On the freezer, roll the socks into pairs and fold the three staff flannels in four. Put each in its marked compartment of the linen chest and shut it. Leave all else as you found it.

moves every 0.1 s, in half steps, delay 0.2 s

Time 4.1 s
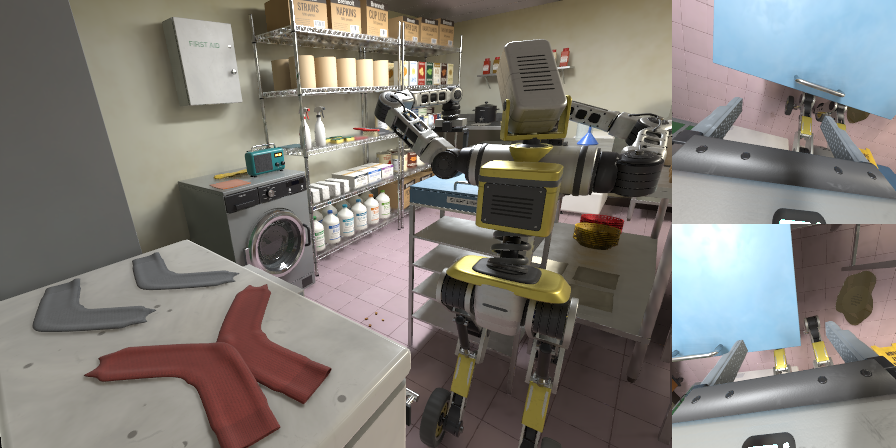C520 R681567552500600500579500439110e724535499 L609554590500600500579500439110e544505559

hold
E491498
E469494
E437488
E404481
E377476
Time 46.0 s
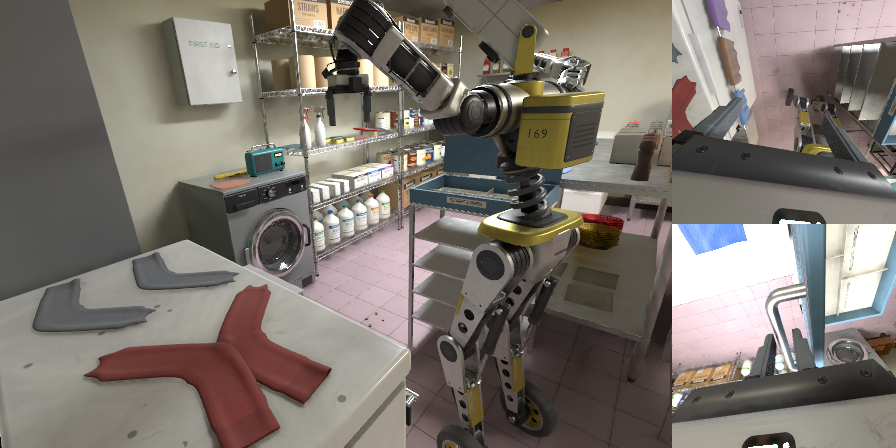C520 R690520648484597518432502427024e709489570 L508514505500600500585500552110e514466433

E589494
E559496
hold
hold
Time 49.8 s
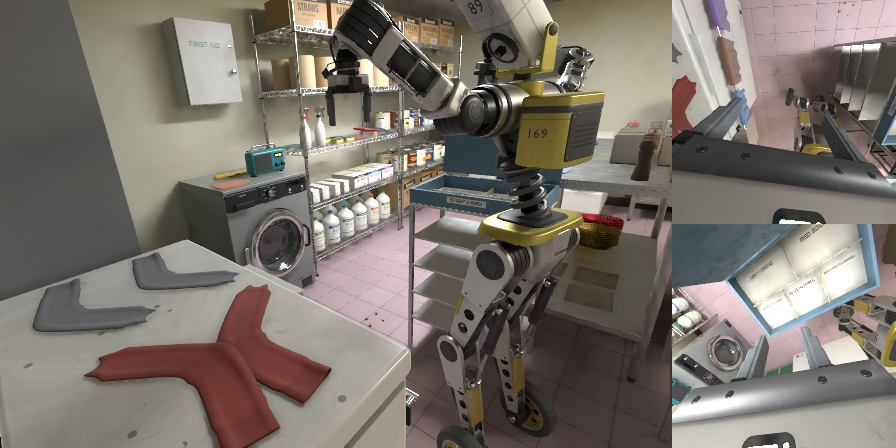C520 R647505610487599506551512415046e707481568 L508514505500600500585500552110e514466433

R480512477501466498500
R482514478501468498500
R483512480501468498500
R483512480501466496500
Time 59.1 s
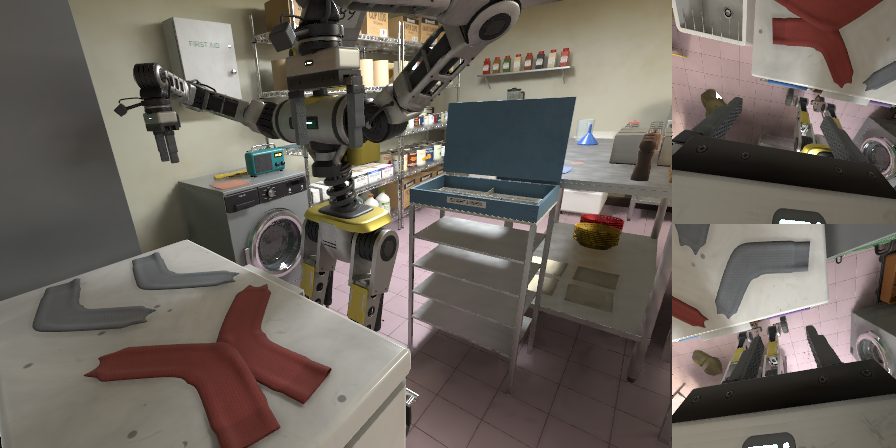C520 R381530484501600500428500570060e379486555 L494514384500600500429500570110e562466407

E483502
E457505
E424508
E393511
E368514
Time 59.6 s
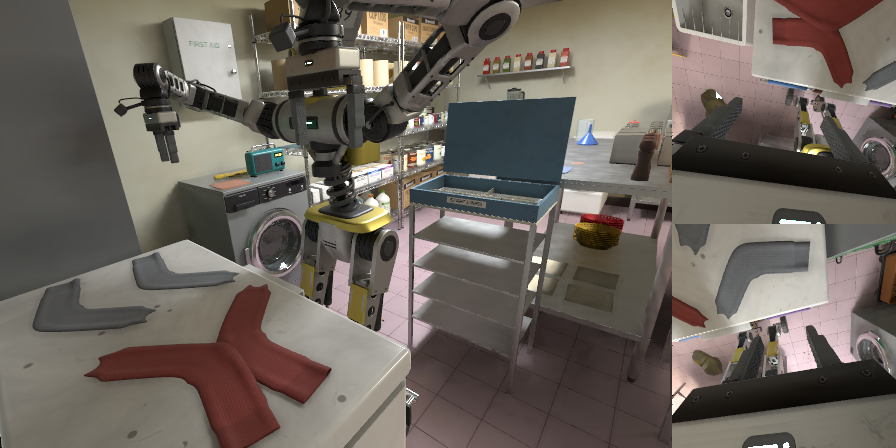C520 R381530484501600500428500570060e379486555 L494514384500600500429500570110e562466407

E352516
E347516
E352516
E369514
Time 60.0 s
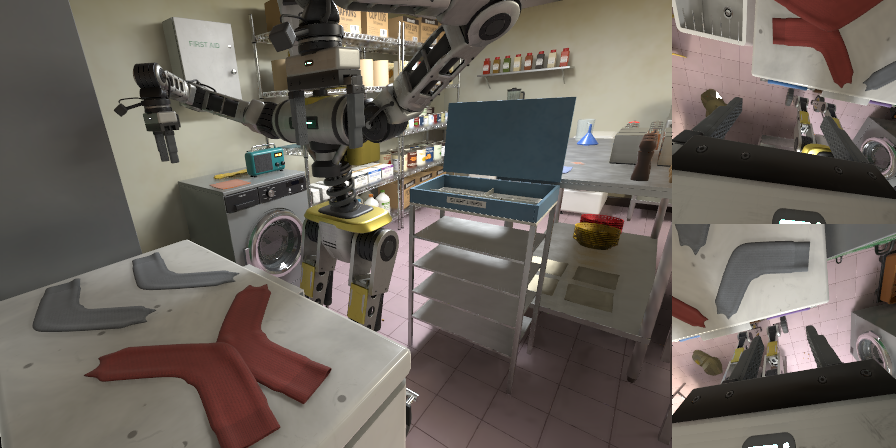C520 R381530484501600500428500570060e379486555 L494514384500600500429500570110e562466407

E395511
E428507
hold
hold
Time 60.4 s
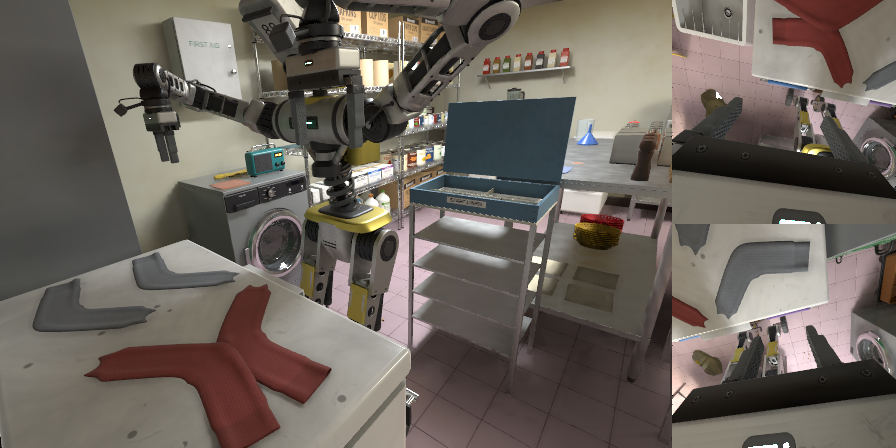C520 R381530484501600500428500570060e379486555 L494514384500600500429500570110e562466407

hold
hold
hold
hold
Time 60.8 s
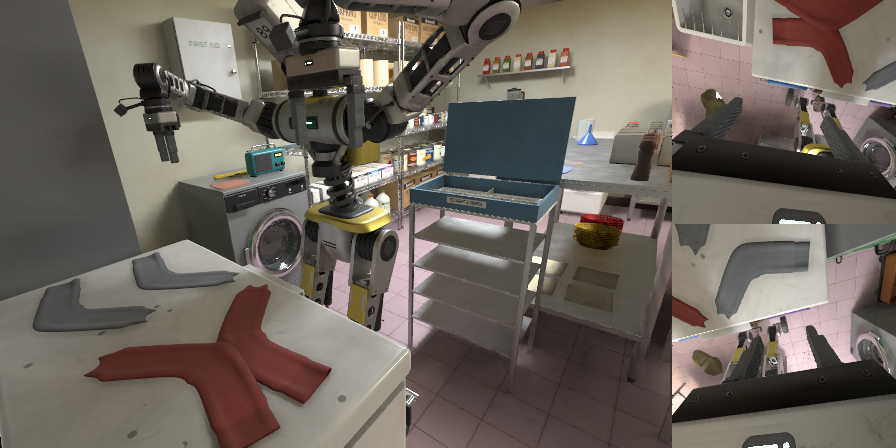C520 R381530484501600500428500570060e379486555 L494514384500600500429500570110e562466407

hold
R500504500 L500504500
R500516500e500516500 L500516500e500516500
R500532500e500534500 L500532500e500534500
R500546500e500544500 L500546500e500544500
R500552500e499546501 L500552500e501546499
R500548500e499544501 L500548500e501544499
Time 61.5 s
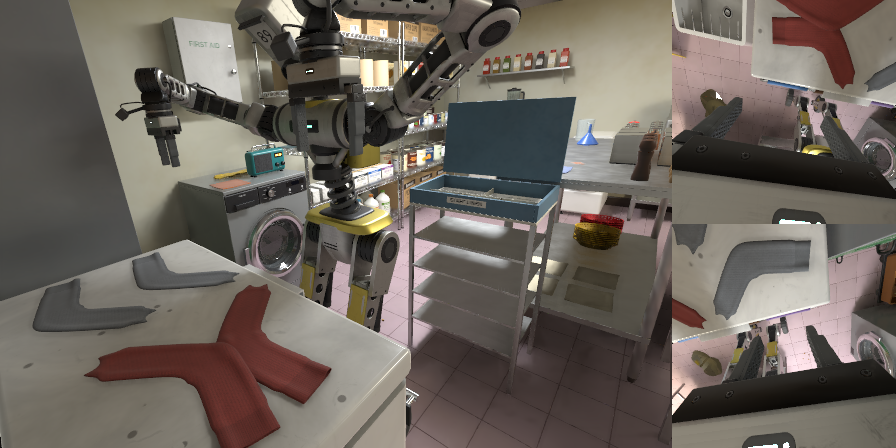C520 R381534484500600500428500570060e379490555 L494518384500600500429500570110e562469407

R500542500e500542500 L500542500e500542500
R500540500e500542500 L500540500e500542500
R500532500e501538499 L500532500e499538501
R500518500e501526499 L500518500e497526503
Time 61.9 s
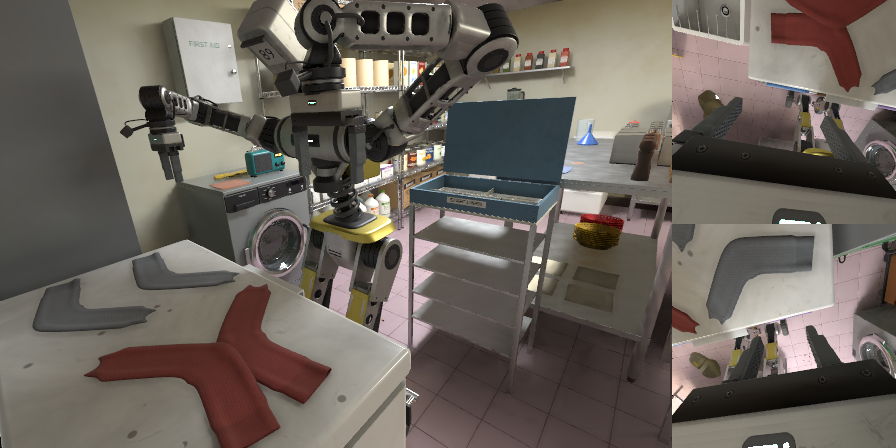C520 R381544484500600500428500570060e379500555 L494528384500600500429500570110e562479407

R500504500 L500504500
hold
hold
hold
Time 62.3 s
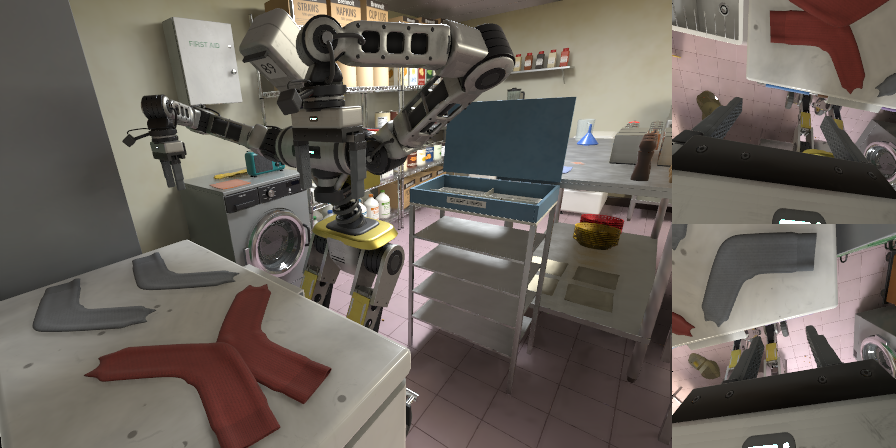C520 R381548484501600500428500570060e379505555 L494532384500600500429500570110e562485408

hold
hold
L504500499501498501500
L510500499501496501500
L514500497503494503500
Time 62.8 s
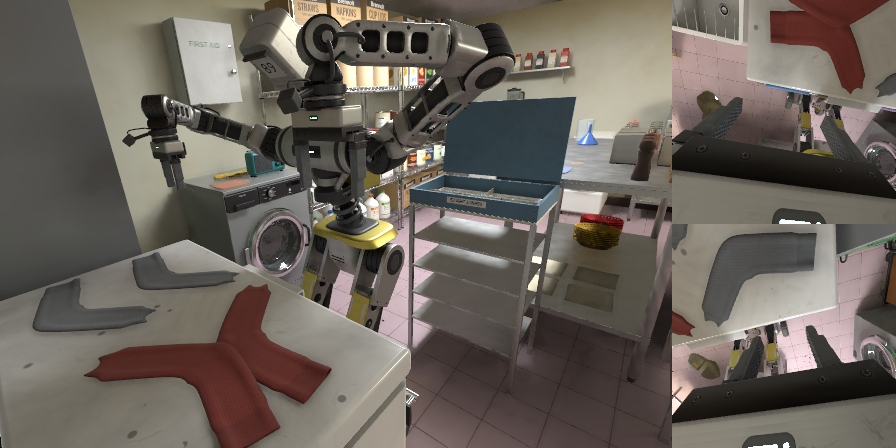C520 R381548484501600500428500570060e379505555 L494532384500600500429500570110e562484408

L518500499504492504500e520512506
L523502498506492506500e524514507
L527502499506490506500e528520506
L528504500507488507500e532528505
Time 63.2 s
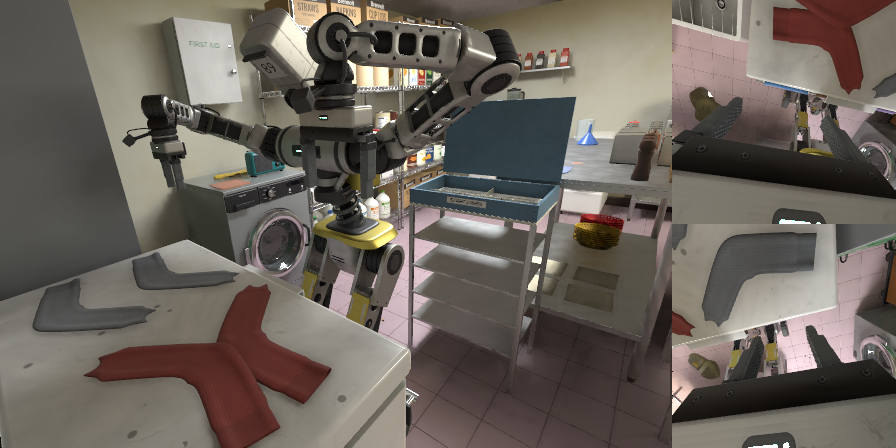C520 R381548484501600500428500570060e379505555 L497532384497600503425496566110e565487408

L528506500510488510500e534534506
L528510503511488511500e532538505
L527512505513490510500e532544502
L522516509515492510500e530548499
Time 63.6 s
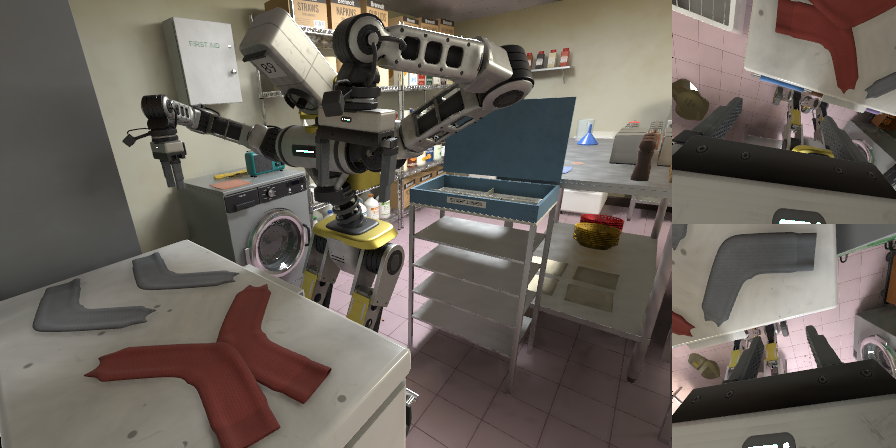C520 R381549484501600500428500570060e379505555 L503533383490599508420487559110e572493409

L517518512517494512500
L511520514517496512500
L504520518517498512500
L495522521520502512500e507564485
